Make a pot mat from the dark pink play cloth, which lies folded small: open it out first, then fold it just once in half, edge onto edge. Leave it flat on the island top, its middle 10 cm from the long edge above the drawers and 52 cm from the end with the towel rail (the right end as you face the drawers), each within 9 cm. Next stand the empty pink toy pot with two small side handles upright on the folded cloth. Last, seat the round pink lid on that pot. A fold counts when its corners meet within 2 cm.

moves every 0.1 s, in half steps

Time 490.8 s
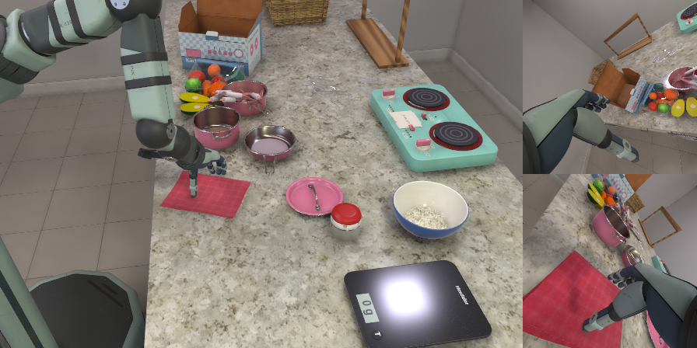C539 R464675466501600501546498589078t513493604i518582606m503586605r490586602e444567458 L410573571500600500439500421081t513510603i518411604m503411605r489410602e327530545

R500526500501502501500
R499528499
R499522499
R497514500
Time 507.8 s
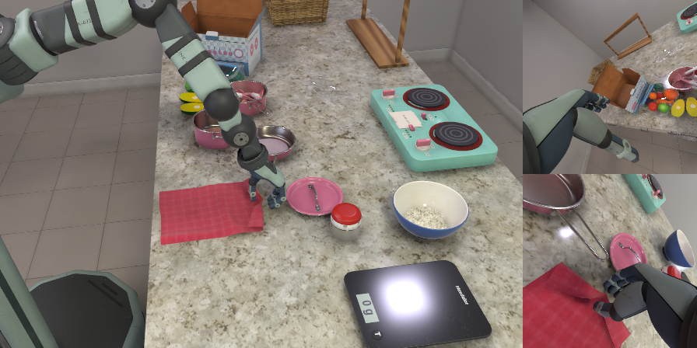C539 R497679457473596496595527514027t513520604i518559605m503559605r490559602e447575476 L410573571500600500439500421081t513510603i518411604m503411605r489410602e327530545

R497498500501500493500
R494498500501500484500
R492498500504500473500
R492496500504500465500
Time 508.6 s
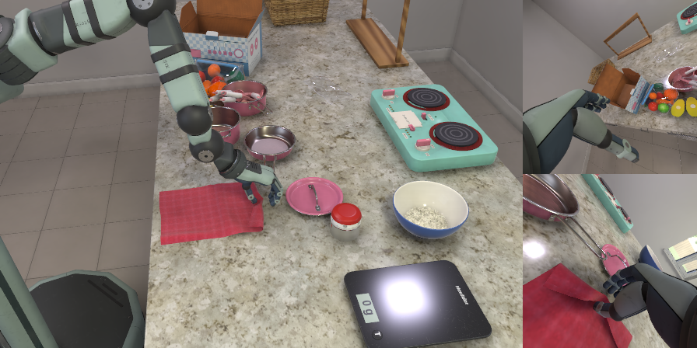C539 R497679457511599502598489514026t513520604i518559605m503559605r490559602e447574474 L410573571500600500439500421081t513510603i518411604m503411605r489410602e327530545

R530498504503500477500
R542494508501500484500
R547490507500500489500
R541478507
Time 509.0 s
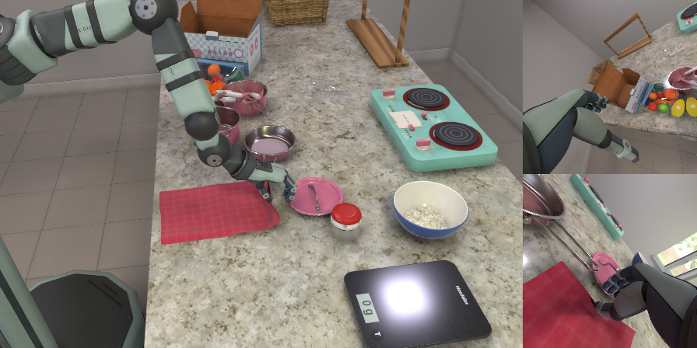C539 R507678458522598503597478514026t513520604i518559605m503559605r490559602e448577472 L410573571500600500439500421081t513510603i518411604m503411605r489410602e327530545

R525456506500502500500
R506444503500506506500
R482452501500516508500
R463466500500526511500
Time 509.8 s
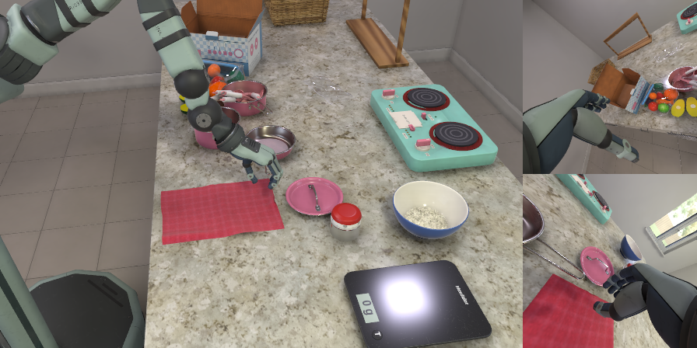C539 R496667458508600498598492482026t513520604i518559605m503559605r490559602e441561482 L410573571500600500439500421081t513510603i518411604m503411605r489410602e327530545

R445490499503536511500
R443492497503536511500
R445494502503536511500
R445496504503536508500
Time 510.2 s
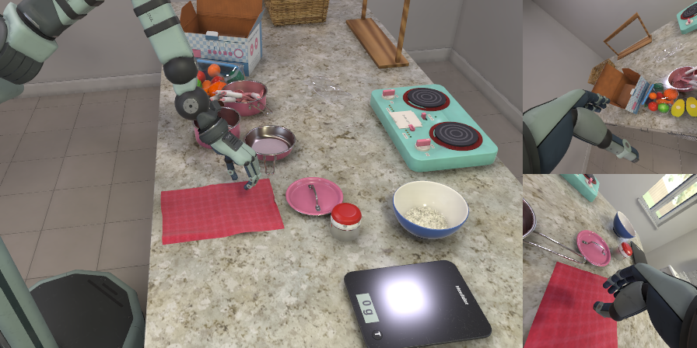C539 R485666458500600500590500457026t513520604i518559605m503559605r490559602e437556487 L410573571500600500439500421081t513510603i518411604m503411605r489410602e327530545

R443500506501536504500
R443504509499538501500
R442506510500538500500
R441504512500538500500
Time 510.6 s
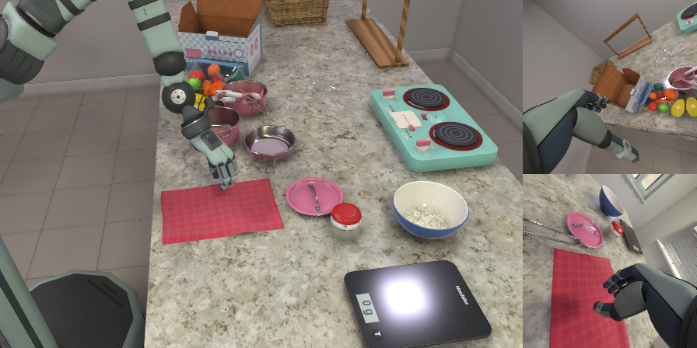C539 R475667460499600500578501437026t513520604i518559605m503559605r490559602e434555494 L410573571500600500439500421081t513510603i518411604m503411605r489410602e327530545

R442504510500538500500
R442506510501538501500
R442506510501538501500
R443504512500538500500
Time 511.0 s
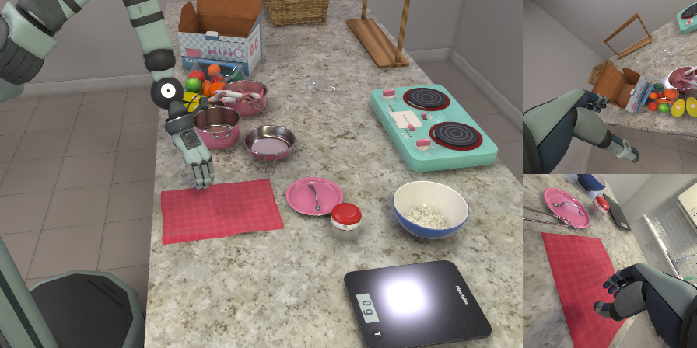C539 R462668462499600501555502416026t513520604i518559605m503559605r490559602e431555500 L410573571500600500439500421081t513510603i518411604m503411605r489410602e327530545

R442504510500538500500
R443504512500538500500
R442504510500538500500
R445508510500536500500
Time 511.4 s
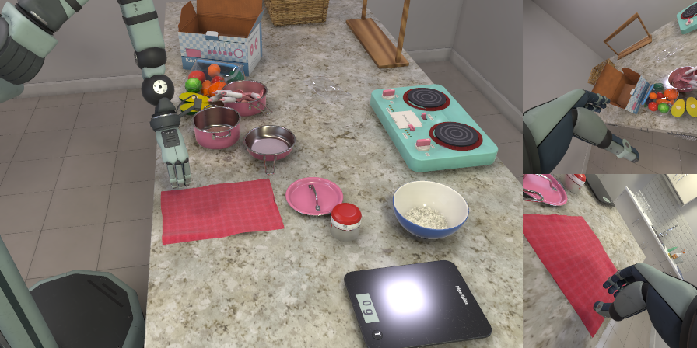C539 R452669464500600502533502406026t513520604i518559605m503559605r490559602e429556504 L410573571500600500439500421081t513510603i518411604m503411605r489410602e327530545

R449516509501534501500
R458522506501528501500
R473528504500516500500
R487526501500506500500
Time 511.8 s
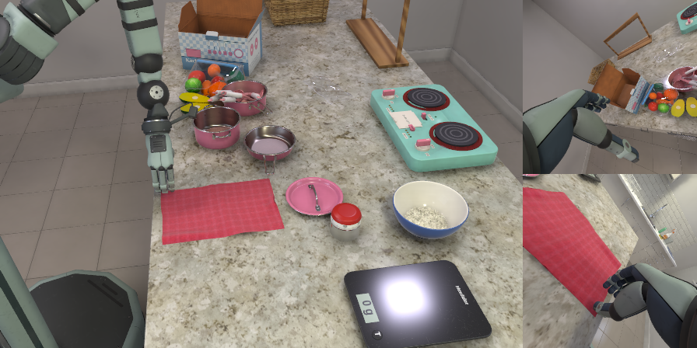C539 R444674465500600502515502401026t513520604i518559605m503559605r490559602e430559506 L410573571500600500439500421081t513510603i518411604m503411605r489410602e327530545

R494514500500502500500
hold
R497498500
hold
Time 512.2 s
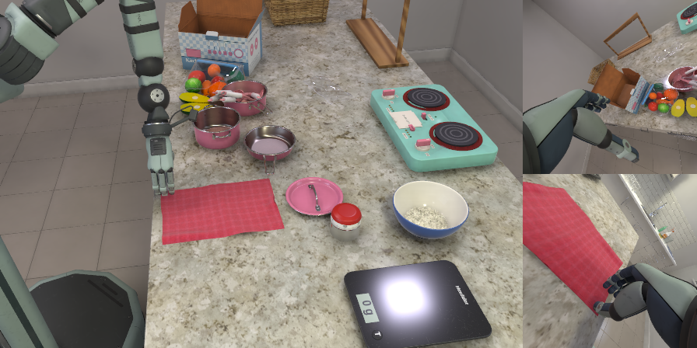C539 R443676465499600502514502401026t513520604i518559605m503559605r490559602e431561506 L410573571500600500439500421081t513510603i518411604m503411605r489410602e327530545

R499502501
R501512501500498500500
R503522500500496500500
R501526501
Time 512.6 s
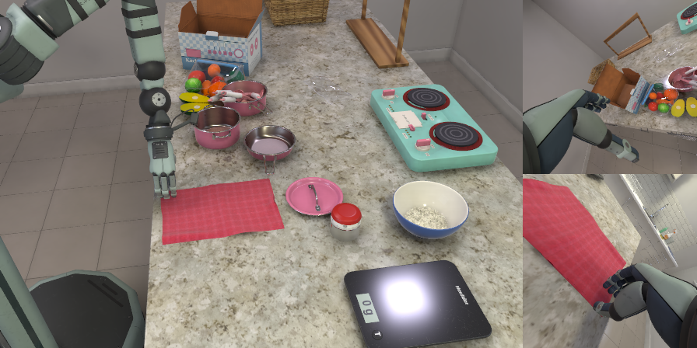C539 R444679465499600502515502401026t513520604i518559605m503559605r490559602e432564507 L410573571500600500439500421081t513510603i518411604m503411605r489410602e327530545

R500522500501498499500
hold
R497504500
hold
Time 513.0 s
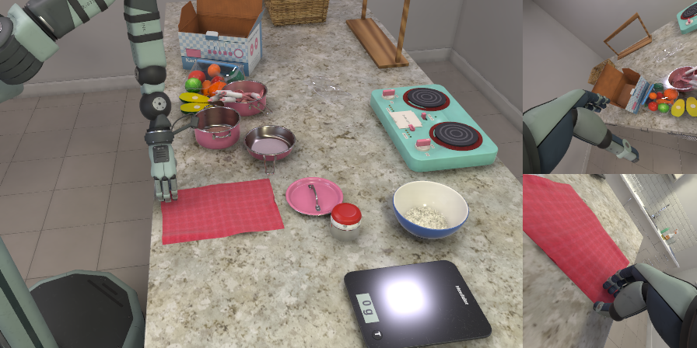C539 R444681465500600502516502401025t513520604i518557605m503558605r490559602e433567508 L410573571500600500439500421081t513510603i518411604m503411605r489410602e327530545

R499502501
R499500501i500502500
Ri500502501
hold
Ri500502501
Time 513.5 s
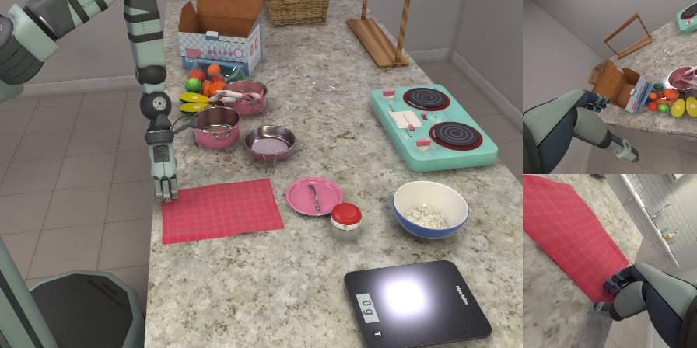C539 R444681466500600502516502401026t513520604i517558605m503559605r490559602e433567508 L410573571500600500439500421081t513510603i518411604m503411605r489410602e327531545

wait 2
Rt500502500i500497500m500498500r500497500
Rt500505500i500494500m500495500r500495500
hold
Rt500504500i500494500m500495500r500495500
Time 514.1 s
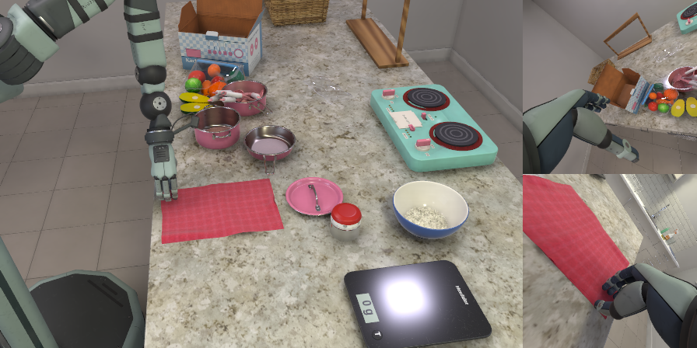C539 R445681465500600502516502401018t513524604i517554606m503555605r490555602e433567508 L410573571500600500439500421081t513510603i518411604m503411605r489410602e327530545

Rt500504500i500494500m500495500r500495500
Rt500504500i500494500m500495500r500495500
Rt500504500i500494500m500495500r500495500
Rt500504500i500494500m500495500r500495500
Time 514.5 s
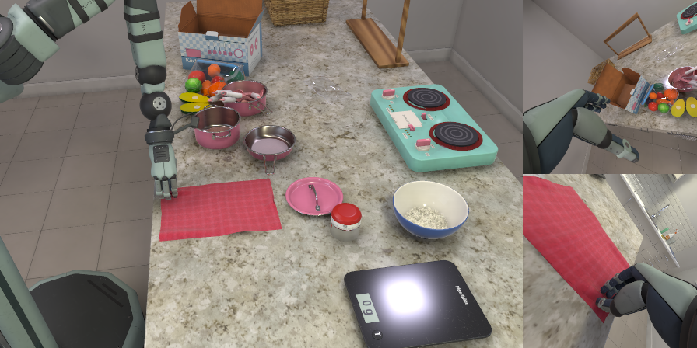C539 R445681465500600502516502401008t513528604i517547606m503549605r490549602e433567508 L410573571500600500439500421081t513510603i518411604m503411605r489410602e327530545

Rt500504500i500494499m500495500r500495500
Rt500504500i500493498m500495500r500495500
Rt500505500m500495500r500495500
Rt500505500m500495500r500495500
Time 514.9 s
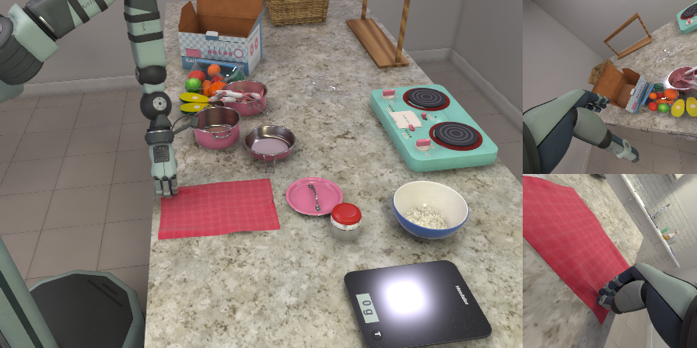C539 R445681466500600503516503401000t513531605i517542605m503544605r490544602e433566508 L410573571500600500439500421081t513510603i518411604m503411605r489410602e327530545

Rt500506500i500496499m500495500r500495500
Rt500505498i500498499m500499499
Rt501510497i499494498m501497499
Rt501516495i499491497m501495498
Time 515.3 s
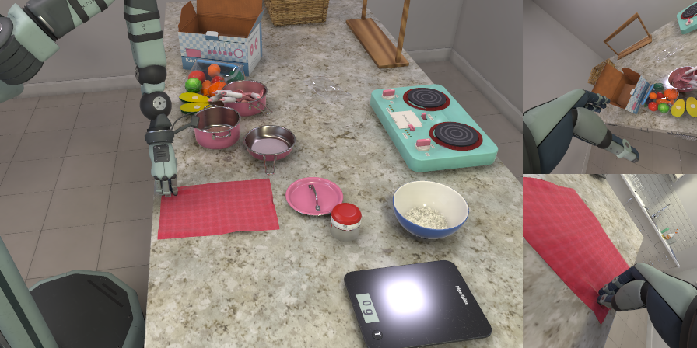C539 R445681466500600503516503401000t512532605i518541605m503541605r490539602e433566507 L410573571500600500439500421081t513510603i518411604m503411605r489410602e327530545

R496498499t502516495
R496492499
R497484494i498491496
R499472493
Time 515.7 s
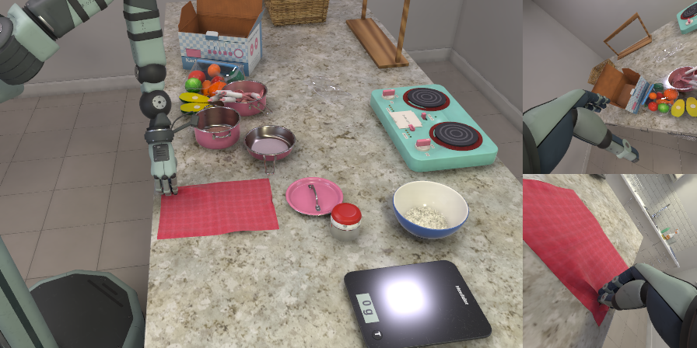C539 R445680465500600503516503401000t512533605i518542605m504540606r490538602e433565507 L410573571500600500439500421081t513510603i518411604m503411605r489410602e327530545

R497466494
R497470494
R496480496
hold
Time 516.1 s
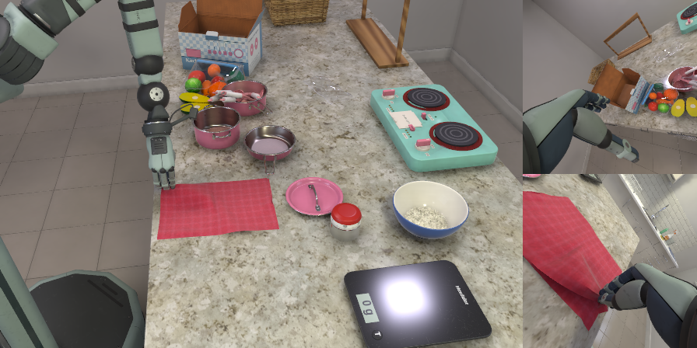C539 R445674464500600503516503401000t511533605i516542605m504540606r490538602e431559505 L410573571500600500439500421081t513510603i518411604m503411605r489410602e327530545

hold
R499498499
hold
hold
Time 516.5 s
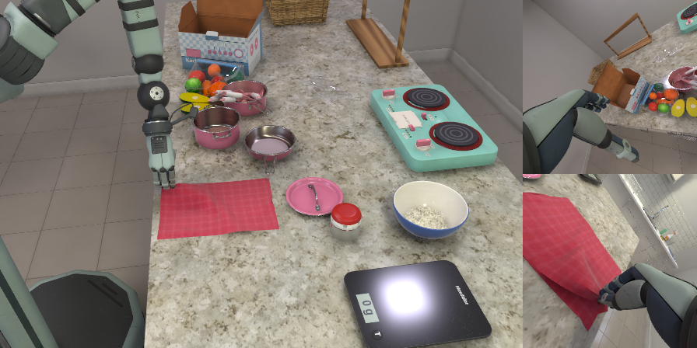C539 R445674464500600503516503401000t511533605i516542605m504540606r490538602e430559505 L410573571500600500439500421081t513510603i518411604m503411605r489410602e327530545

R497490494501500501500
R499478487503500500500
R500462475506500500500
R501448462507502501500
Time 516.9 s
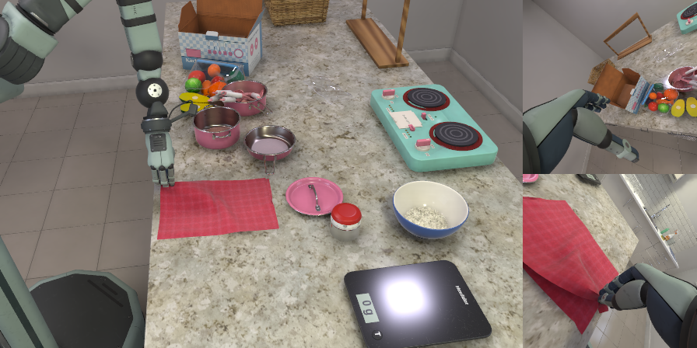C539 R445671462499600504516504401000t511533605i516542605m504540606r490538602e430555501 L410573571500600500439500421081t513510603i518411604m503411605r489410602e327530545

R503438446511502503500
R503434432514502503500
R504440419518502501500
R505448412520502503500
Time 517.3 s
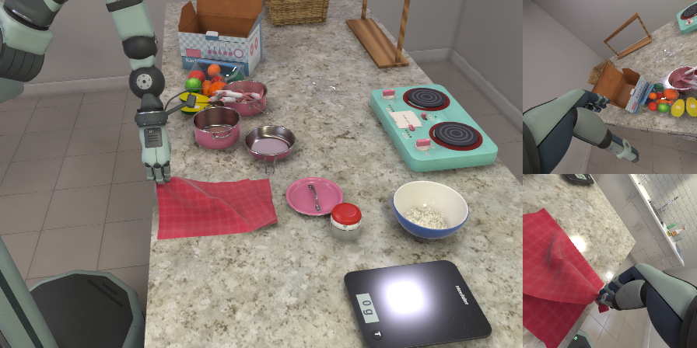C539 R446658451498599513514513402000t511533605i516542605m504540606r490538602e425540483 L410573571500600500439500421081t513510603i518411604m503411605r489410602e327530545

R505462407523502503500e478472419
R505472401523502503500e497494449
R508486398521502501500e520516457
R508498398521502501500e537534449
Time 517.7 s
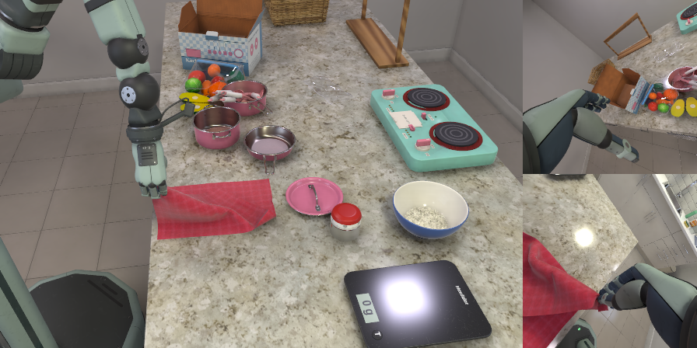C539 R449651431496596529512529405000t511533605i516542605m504540606r490538602e424538469 L410573571500600500439500421081t513510603i518411604m503411605r489410602e327530545

R507516400524502501500e549554439
R504530400524502501500e551568426
R502544407521502501500e545578418
R502554418518502501500e532580414
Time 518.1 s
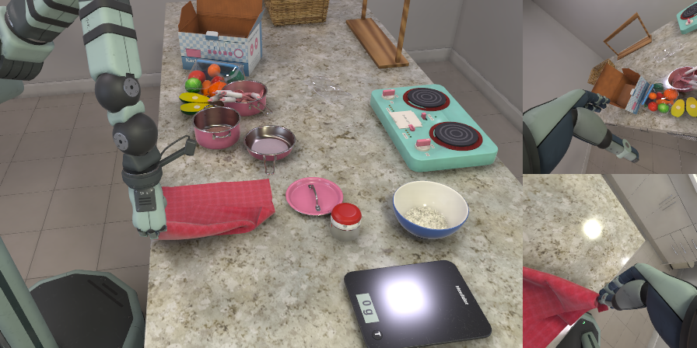C539 R451657409494589546510546412000t511533605i516542605m504540606r490538602e434551454 L410573571500600500439500421081t513510603i518411604m503411605r489410602e327530545

R503568432516502501500e527588416
R501578442513502499500e519592424
R500576455510502499500e511588435
R500566463508500500500e504576450
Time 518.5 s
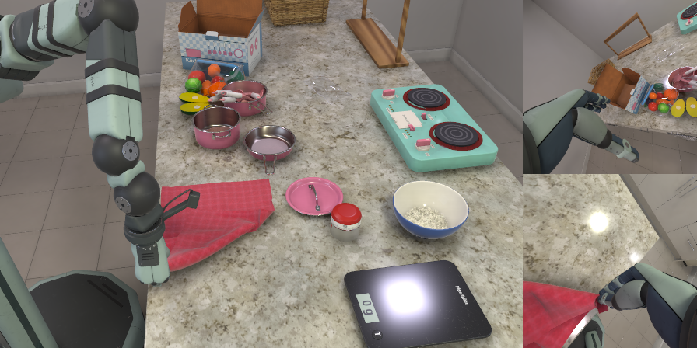C539 R452672396494584555509555417000t511533605i516542605m504540606r490538602e438569438 L410573571500600500439500421081t513510603i518411604m503411605r489410602e327530546

R500546475506500500500e501560465
R499528484
R497512494
hold
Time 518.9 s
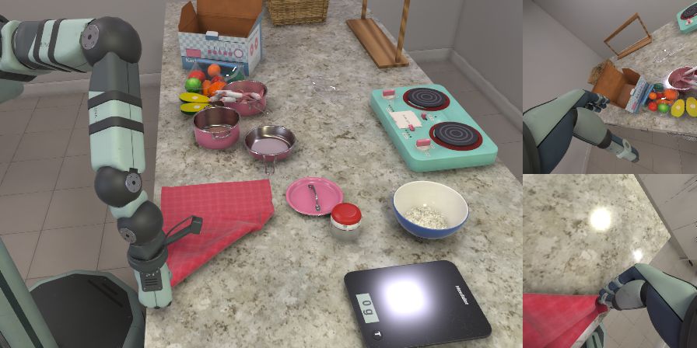C539 R453679393493582557509557418000t511533605i516542605m504540606r490538602e438577434 L410573571500600500439500421081t513510603i518411604m503411605r489410602e327530546

hold
hold
hold
hold
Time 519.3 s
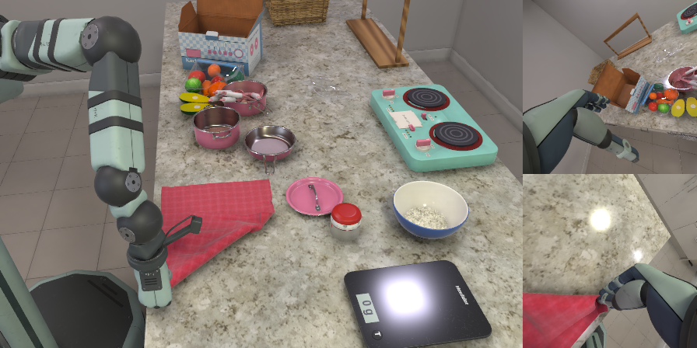C539 R453679393494582557509557418000t511533605i516542605m504540606r490538602e438577434 L410573571500600500439500421081t513510603i518411604m503411605r489410602e327530546

R499498499
R499498499
hold
hold
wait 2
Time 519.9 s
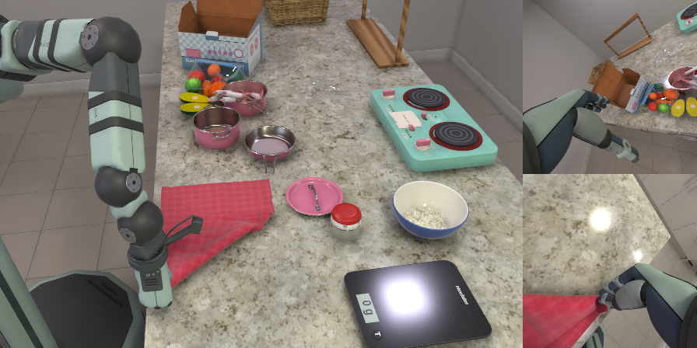C539 R453679393494582557509557418000t511533605i516542605m504540606r490538602e438577433 L410573571500600500439500421081t513510603i518411604m503411605r489410602e327530546

R497498500497500500500t502512496i501493498m500498498r500502500
R496496499493500499500t502501498i501503500m500506499r499510501
R497494497486500497500t501491499i501512500m500510498r499519502
R499494496480500497500t501487500i500515500m500513500r500514500
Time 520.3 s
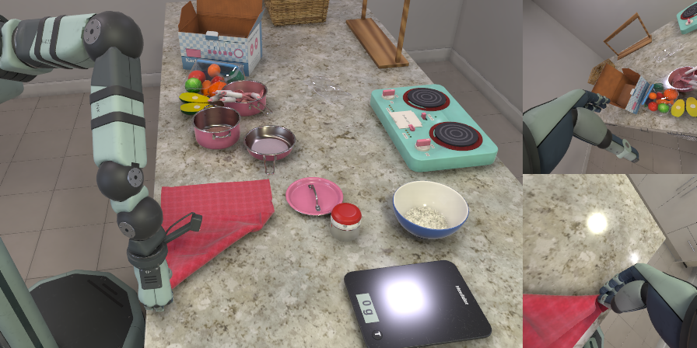C539 R453679392495586551509551415004t513531604i518548605m503547605r489551604e439576435 L410573571500600500439500421081t513510603i518411604m503411605r489410602e327530546

R499496490473500499500t500486500i500515499m500513500
R500498486469500497500t500493500i500507500r501505498
R500500483466500497500m500504500
R499500482465500496500r500503500
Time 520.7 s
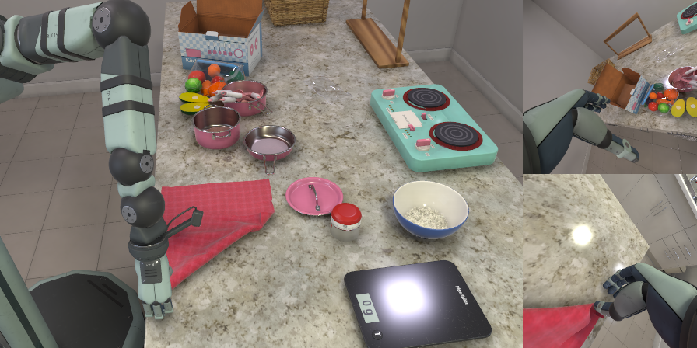C539 R454679388497595531510531405024t513521604i518558605m503558605r490557602e441573442 L410573571500600500439500421081t513510603i518411604m503411605r489410602e327530546

R497500480463500497500
R496500482463500497500
R499498484463500497500
R499496484465500496500
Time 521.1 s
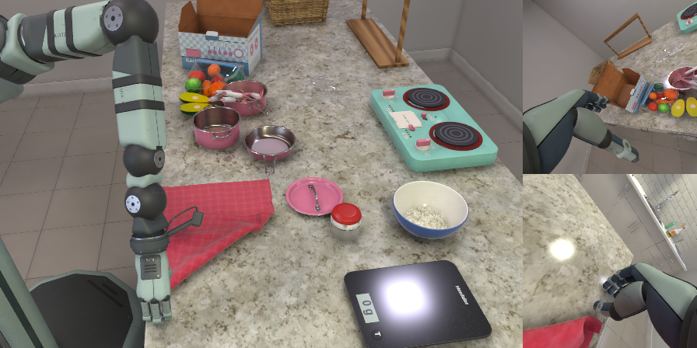C539 R454679385499600508510508401024t513521604i518558605m503558605r489558602e443574447 L410573571500600500439500421081t513510603i518411604m503411605r489410602e327530545

R500484486469500497500
R499470487476500499500
R499454496487496499500
R497448506496490499500
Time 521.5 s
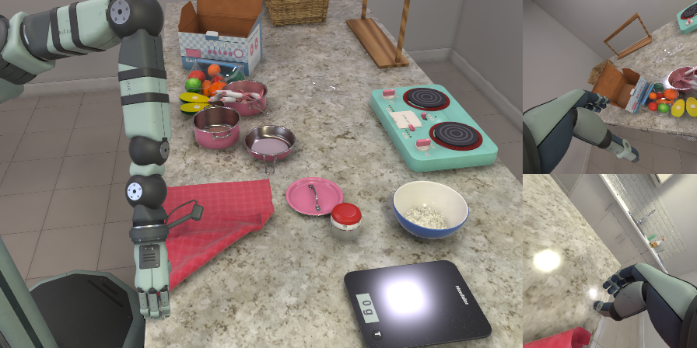C539 R454673382501600491512491401024t513521604i518558605m503558605r489558602e445573453 L410573571500600500439500421081t513510603i518411604m503411605r489410602e327530545

R496456521503480500500
R496472535506472500500
R496484544507468501500
R496490547507466501500
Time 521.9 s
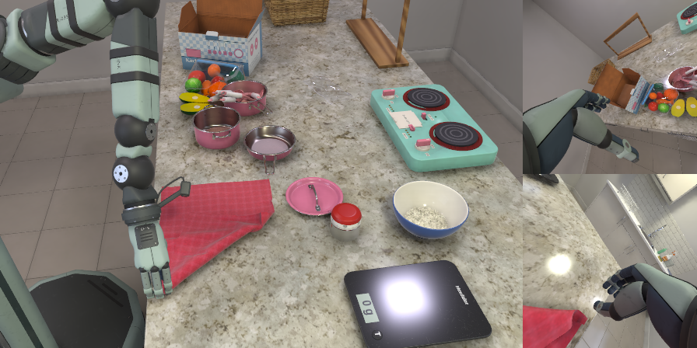C539 R454668388502600494529493405024t513521604i518558605m503558605r489558602e443566458 L410573571500600500439500421081t513510603i518411604m503411605r489410602e327530545

R496490547508464503500
R496490547508464503500
R497490545507464501500
R499494544504466501500
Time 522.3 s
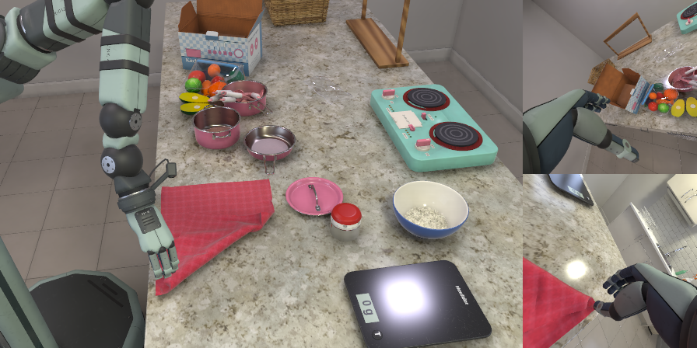C539 R453666399501600499555499417024t513521604i518558605m503558605r489558602e442562460 L410573571500600500439500421081t513510603i518411604m503411605r489410602e327530545

R502498541504464501500
R506502540504464501500
R506504537503464500500
R507504535503464500500
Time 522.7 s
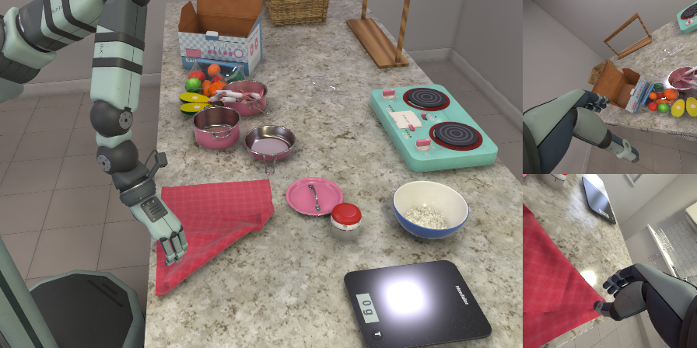C539 R455666407500600501573501431024t513521604i518558605m503558605r489558602e441561459 L410573571500600500439500421081t513510603i518411604m503411605r489410602e327530545

R507504535501464501500
R507504538500464500500
R506504537501464499500
R507504535503464500500
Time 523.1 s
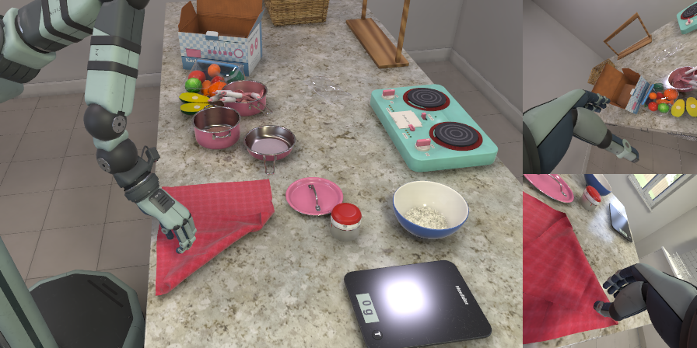C539 R457667415499600501589501455024t513521604i518558605m503558605r489558602e441561457 L410573571500600500439500421081t513510603i518411604m503411605r489410602e327530545

R507506535501464501500
R509506537500464500500
R507504538501464499500
R506504537503464500500
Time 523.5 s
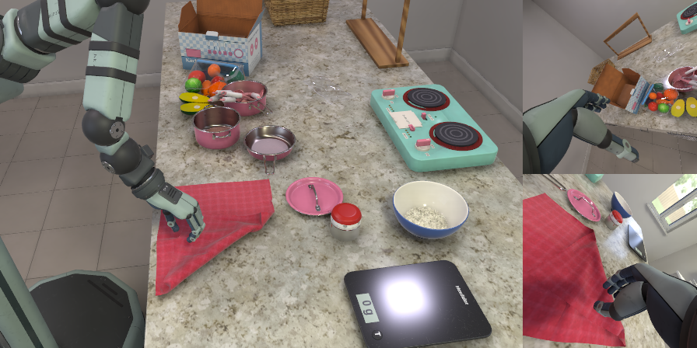C539 R459669423498600501598502479024t513521604i518558605m503558605r489558602e441562454 L410573571500600500439500421081t513510603i518411604m503411605r489410602e327530545

R506504537501464501500
R507506535500464500500e497504486
R504512533500466500500
R504520527500472500500
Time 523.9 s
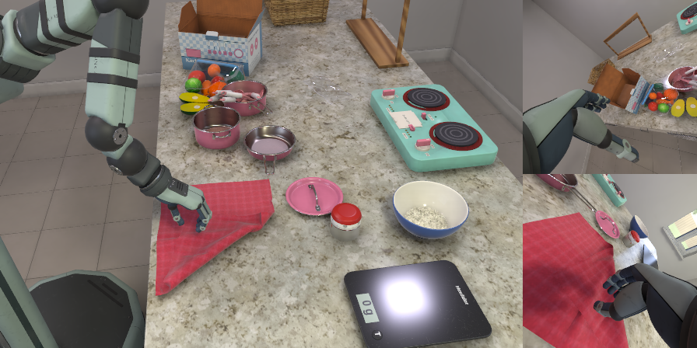C539 R460671430497600500600503504024t513521604i518558605m503558605r489558602e440563451 L410573571500600500439500421081t513510603i518411604m503411605r489410602e327531545

R503526517500482500500
R500528508
R497518503500498500500
hold
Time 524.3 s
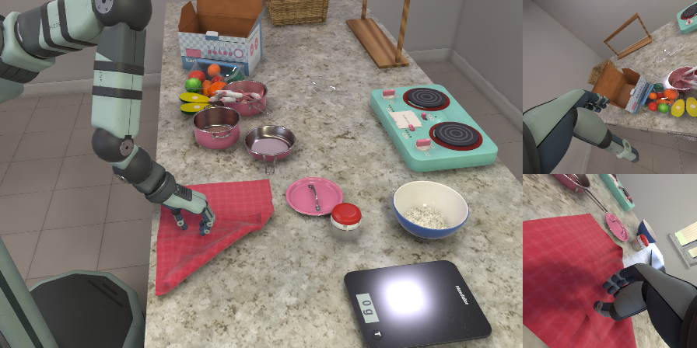C539 R461676432497600500599503510024t513521604i518558605m503558605r489558602e441567449 L410573571500600500439500421081t513510603i518411604m503411605r489410602e327531545

hold
hold
hold
R497498500
R496502507500504500500
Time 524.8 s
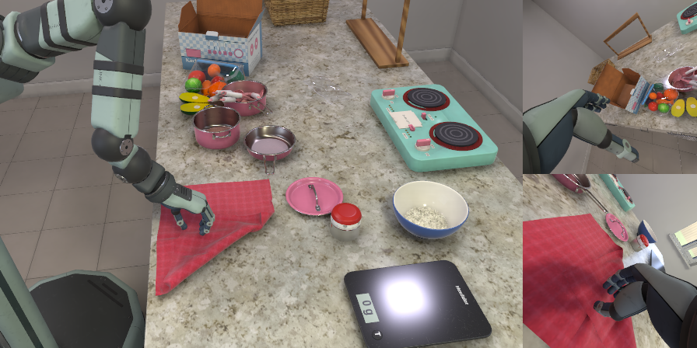C539 R461676432497600500599503510024t513521604i518558605m503558605r489558602e441567449 L410573571500600500439500421081t513510603i518411604m503411605r489410602e327531545

R494504517500512500500
R493508530500520500500
R493510538500526500500
R492512540500526500500
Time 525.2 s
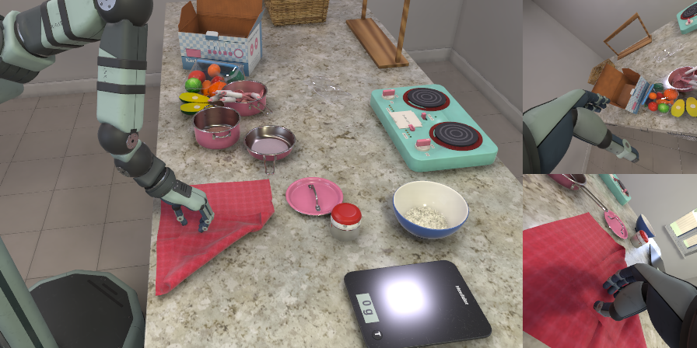C539 R460678438497600501600503497024t513521604i518558605m503558605r489558602e442565452 L410573571500600500439500421081t513510603i518411604m503411605r489410602e327531545

R493514535500524500500
R494516523500516500500
R496514510500508500500
R496508501
